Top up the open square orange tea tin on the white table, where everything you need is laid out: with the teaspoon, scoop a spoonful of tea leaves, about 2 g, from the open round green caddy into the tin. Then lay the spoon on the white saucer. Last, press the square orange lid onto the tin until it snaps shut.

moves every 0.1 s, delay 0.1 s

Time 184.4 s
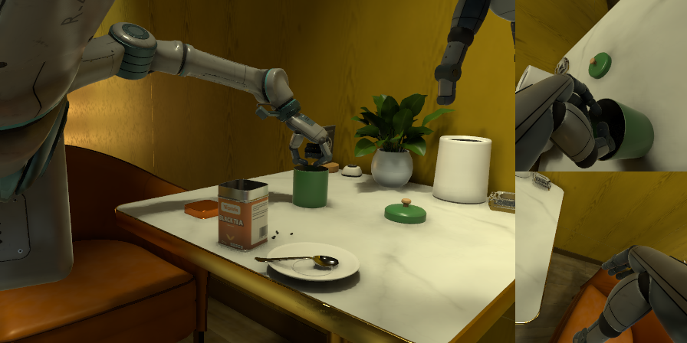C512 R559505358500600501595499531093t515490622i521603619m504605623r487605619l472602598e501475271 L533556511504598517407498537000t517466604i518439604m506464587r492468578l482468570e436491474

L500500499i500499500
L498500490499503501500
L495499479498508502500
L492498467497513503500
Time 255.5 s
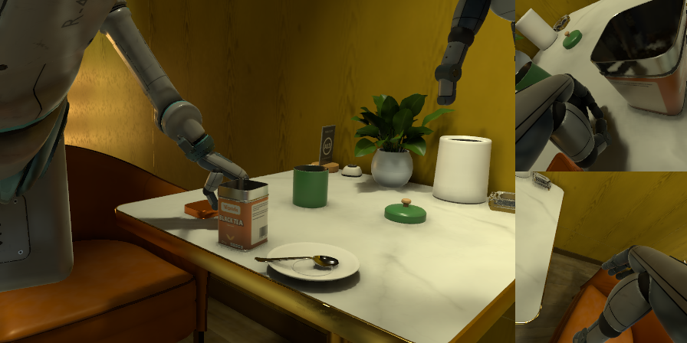C512 R559505358500600501595499532093t515490622i521603619m504605623r487605619l472602598e501475271 L488570469499600494401498483000t517461604i520448602m507465585r491469577l482468568e409456460

L503489515499507500500
L502494508500504500500
hold
L501500500
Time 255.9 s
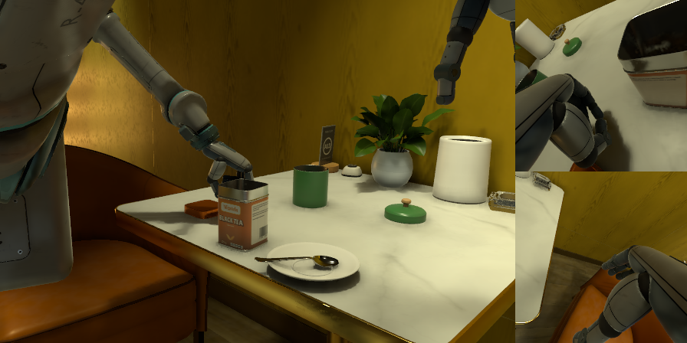C512 R559505358500600501595499531093t515490622i521603619m504605623r487605619l472602598e501475271 L488567473498600493401498490000t517461604i520448602m507465585r491469577l482468568e403461464

hold
L501499502
L506496507501502500500
L513492515502505500500
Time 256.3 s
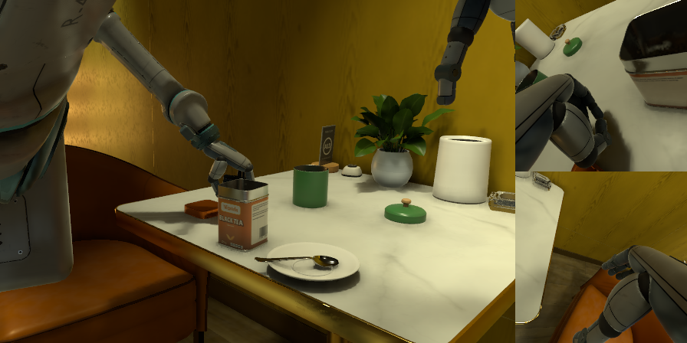C512 R559505358500600501595499531093t515490622i521603619m504605623r487605619l472602598e501475271 L489567474498600494400498491000t517461604i520448602m507465585r491469577l482468568e403462465

L520489524503509500500
L526486532504511500500
L528485536504511499500
L529484536505511499500
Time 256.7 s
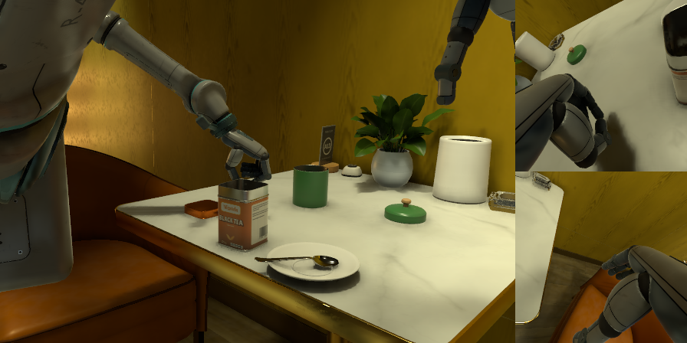C512 R559505358500600501595499531093t515490622i521603619m504605623r487605619l472602598e501475271 L500561487498600500400498506000t517461604i520448602m507465585r491469577l482468568e404471472

L530485534505511499500
L533487532505511499500
L535493527505510499500
L538497524506509498500
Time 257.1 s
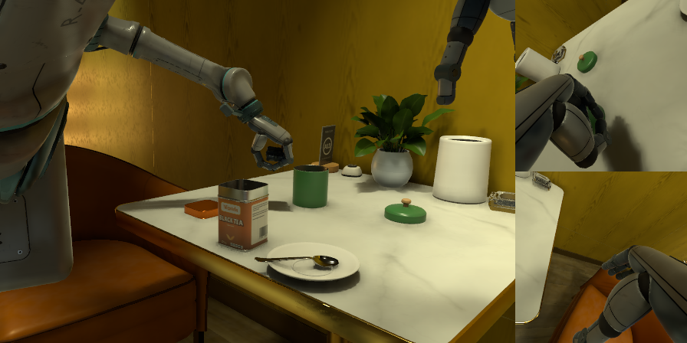C512 R559505358500600501595499531093t515490622i521603619m504605623r487605619l472602598e501475271 L514556502499600507403497522000t517461604i520448602m507465585r491469577l482468568e417479475

L538500521507509498500
L538501519506509498500
L531502515505507498500
L522502511504504498500
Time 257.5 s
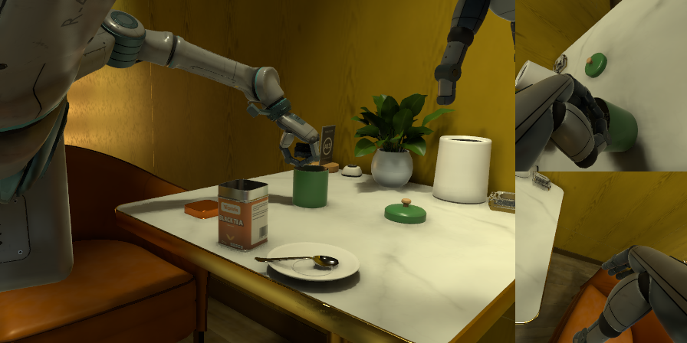C512 R560505358500600500595499531093t515490622i521603619m504605623r487605619l472602598e501475271 L530556510502599515406497535000t517461604i520448602m507465585r491469577l482468568e434487474

L511500506
L503500502501501499500
L500500501
hold
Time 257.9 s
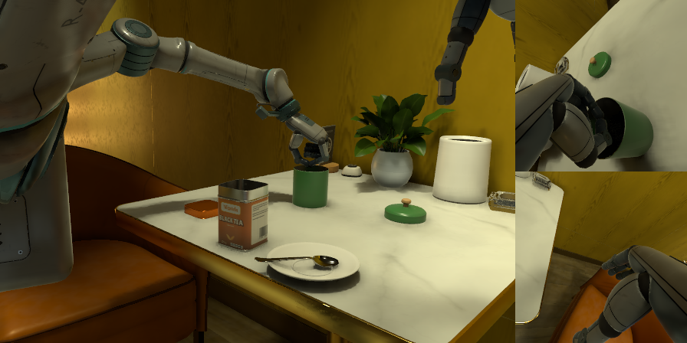C512 R559505358500600501595499531093t515490622i521603619m504605623r487605619l472602598e501475271 L532556512504599517407498537000t517461604i520448602m507465585r491469577l482468568e437489473

hold
hold
Lt500501500i499498500
Lt500504501i499493502m499499501r500500501l500499502
Lt500506500i498490502m499499502
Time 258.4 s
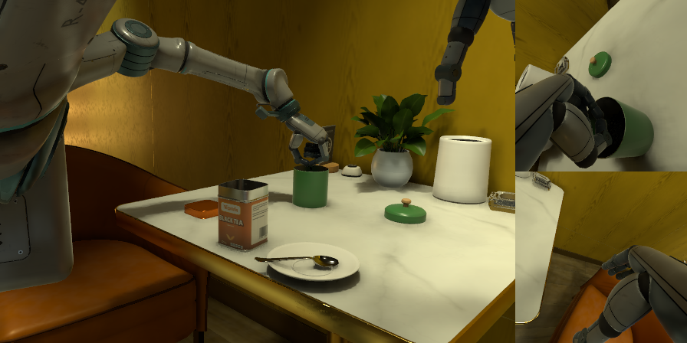C512 R559505358500600501595499531093t515490622i521603619m504605623r487605619l472602598e501475271 L532556512504599517407498536000t517461604i520447602m507465585r491469577l482468568e437489473

Lt501506502
Lt500504501i499495501
Lt500502500
hold
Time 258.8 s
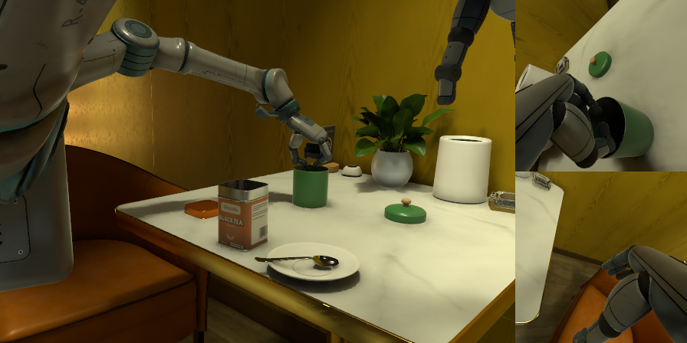C512 R559505358500600501595499531093t515490622i521603619m504605623r487605619l472602598e501475271 L532556512504599517407498536001t518467605i518438604m506464586r491469578l482468570e437489473

hold
hold
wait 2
L499495499
L496490498t500506500i499494501
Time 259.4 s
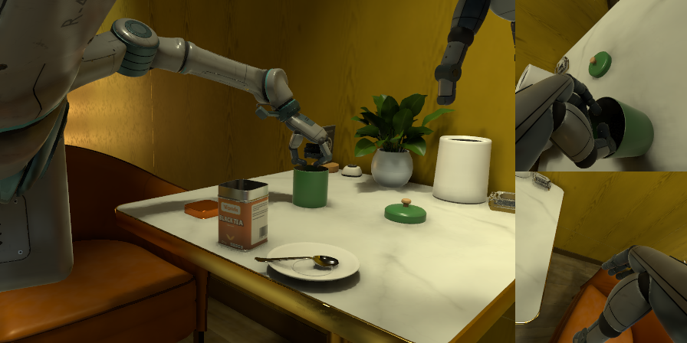C512 R559505358500600501595500531093t515490622i521603619m504605623r487605619l472602598e501475271 L532555512504599517407498536002t517467604i518437605m506464586r491469578l482468570e437489473

L490484496499501500500t500507501i499493501
L483479494498502501500t500505500i499495500
L473482492495504502500t498512503i498487501
L462488489492507504500t499505501i499494502
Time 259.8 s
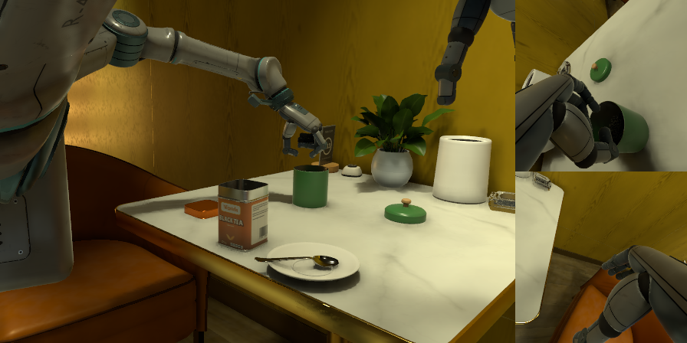C512 R559505357500600501595500531093t515490622i521603619m504605623r487605619l472602598e501475271 L525548509504599513408498540013t517475605i517430606m506464586r491469578l482468570e429484475

L453497487490510505500t498512506i498487507
L448503485489511506500t499515513i498485514
L447509484489511506500t499528515i499474510
L447513484489511507500t501523510
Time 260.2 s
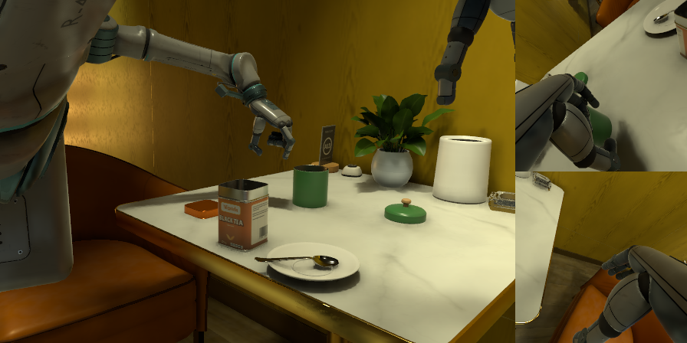C512 R559505358500600501595499532093t515490622i521603619m504605623r487605619l472602598e501475271 L503549502497600498416499554043t516494618i514409619m506464586r491469578l482468570e412484478

L449515485489510508500t500514503
L451517485490510508500t500506500
L453521486490510507500
L458522488491509507500t499502500
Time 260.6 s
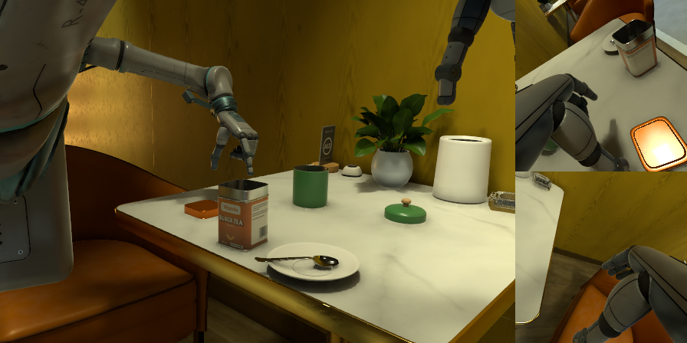C512 R559505358500600501595499531093t515490622i521603619m504605623r487605619l472602598e501475271 L481556494487598485425500566064t516509622i515397618m506464586r491469578l482468570e400490479

L468518491494507506500e491505500
L480512495496505504500e496501500
L491505497
hold
